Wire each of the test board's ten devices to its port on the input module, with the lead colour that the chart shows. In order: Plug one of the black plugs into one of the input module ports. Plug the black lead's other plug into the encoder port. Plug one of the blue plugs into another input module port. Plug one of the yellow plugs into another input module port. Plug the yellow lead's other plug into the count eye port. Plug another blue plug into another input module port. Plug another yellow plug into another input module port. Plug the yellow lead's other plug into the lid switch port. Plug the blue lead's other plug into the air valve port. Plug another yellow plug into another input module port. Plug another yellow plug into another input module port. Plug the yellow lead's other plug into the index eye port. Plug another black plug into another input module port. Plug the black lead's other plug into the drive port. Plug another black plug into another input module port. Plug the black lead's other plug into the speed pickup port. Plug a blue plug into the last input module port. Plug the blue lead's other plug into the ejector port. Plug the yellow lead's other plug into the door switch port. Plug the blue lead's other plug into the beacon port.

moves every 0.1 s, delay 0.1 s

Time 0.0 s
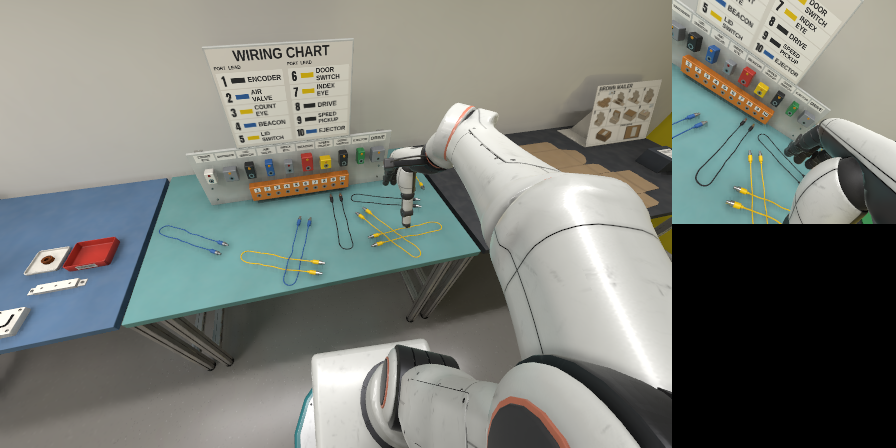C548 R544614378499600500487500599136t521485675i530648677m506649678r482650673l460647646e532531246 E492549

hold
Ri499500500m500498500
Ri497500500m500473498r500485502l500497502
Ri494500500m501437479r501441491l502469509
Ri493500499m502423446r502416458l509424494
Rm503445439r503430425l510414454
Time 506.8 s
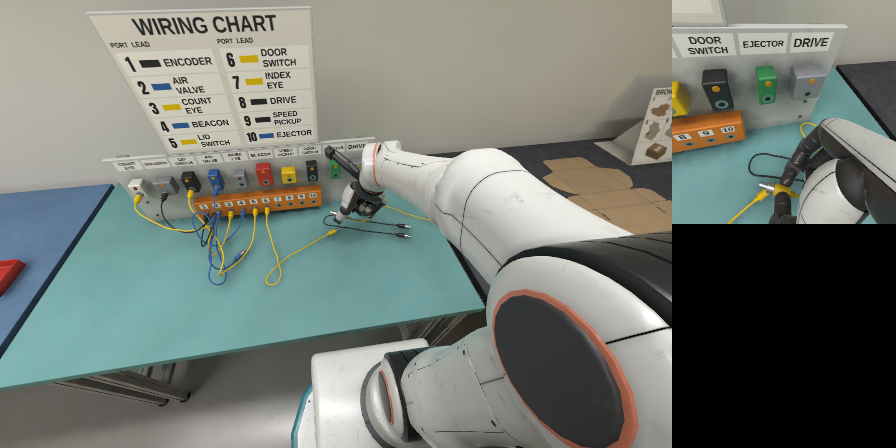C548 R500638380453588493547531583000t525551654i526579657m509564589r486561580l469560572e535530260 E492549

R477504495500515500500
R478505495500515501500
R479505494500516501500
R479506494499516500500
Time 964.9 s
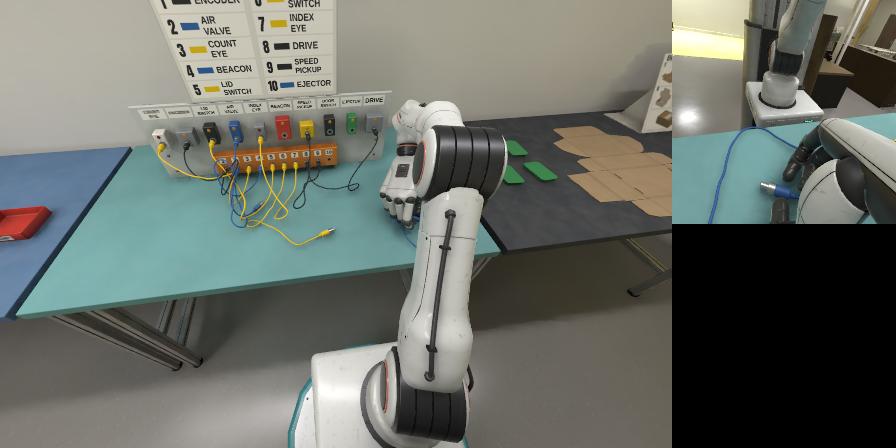C549 R559645376533593481450500414012t524543655i525591657m509562606r486557593l470556584e541556321 E492549

R500502499
R500499499
hold
hold
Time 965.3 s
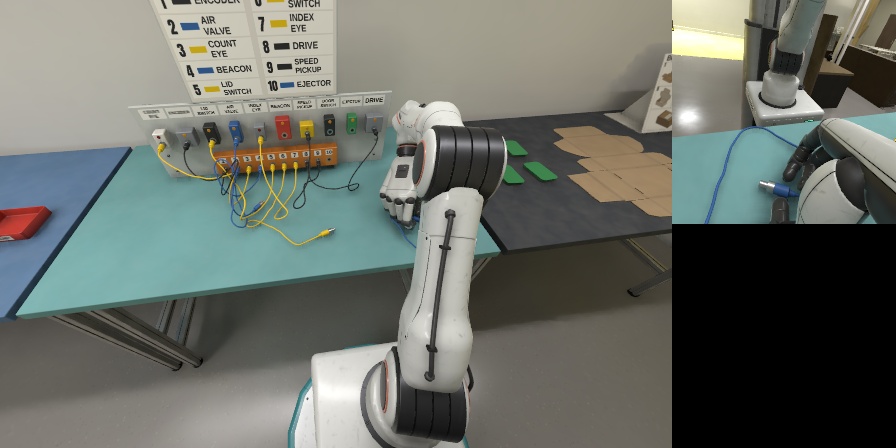C549 R559645376533593481450500414012t524543655i525591657m509562606r486557593l470556584e541556321 E492549

hold
hold
hold
hold
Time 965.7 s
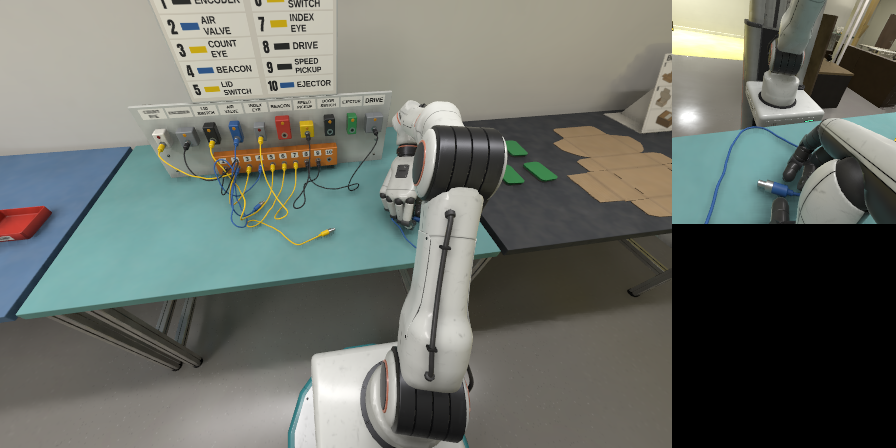C549 R559645376533593481450500414012t524543655i525591657m509562606r486557593l470556584e541556321 E492549

hold
hold
Rt500506500i500494500
hold
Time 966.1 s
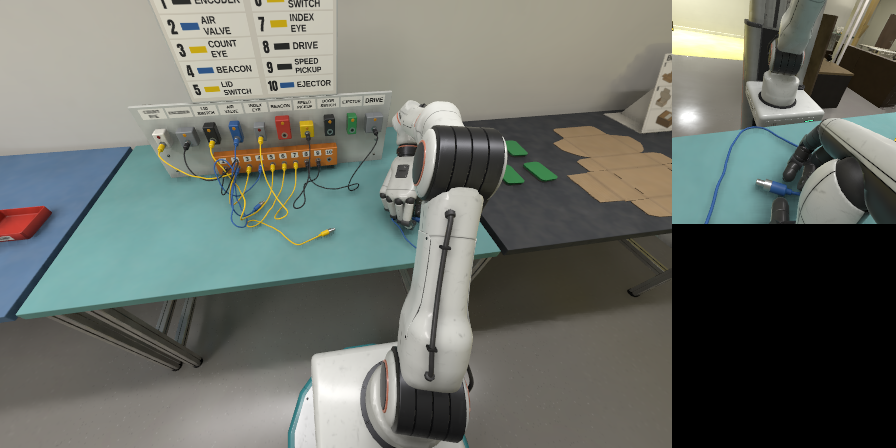C549 R559645376533593481450500414012t524543655i525591657m509562606r486557593l470556584e541556321 E492549

Ri500494500
Rt500502500i501494500
Rt500501500i501494500
Rt500502500i501494500
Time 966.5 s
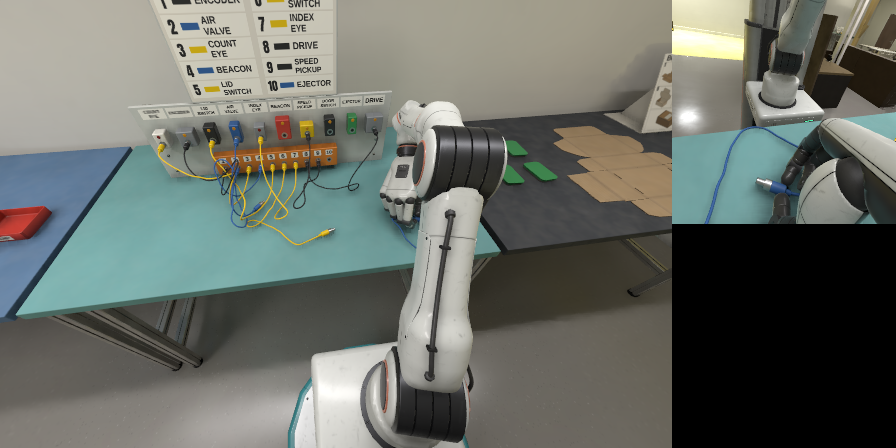C549 R559645376533593481449500414002t524549655i526582658m509562606r486557593l470556584e541556321 E492549

R501500499t500500499i500497499
Rt500505497i501494496m500500497r499500498l501500498
Rt501509496i502490495m500499495r500500496l501501496
R500500499t501511496i502489495r500500496
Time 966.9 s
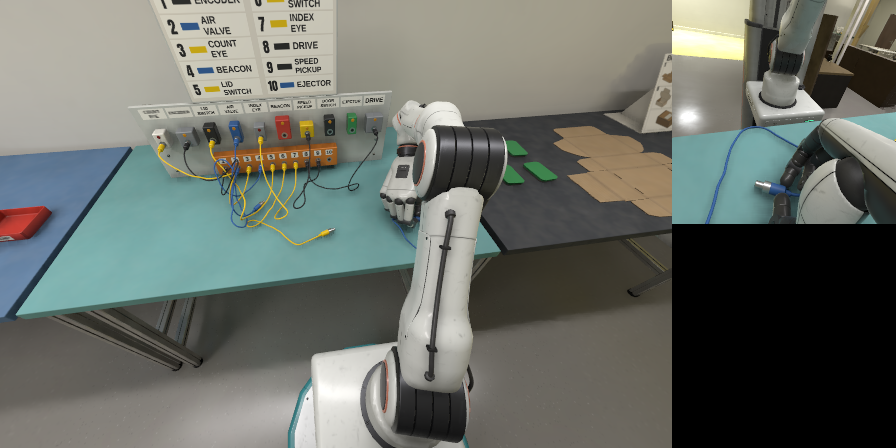C549 R559646376533593481450500414000t524550654i526580657m509562603r486557591l470556582e541556321 E492549

R500500499m500500495r500500496l501501496
Rm500500495r500500496l501501497
R500501499r500501496l500501497
Rm500500496r500501496l500500497
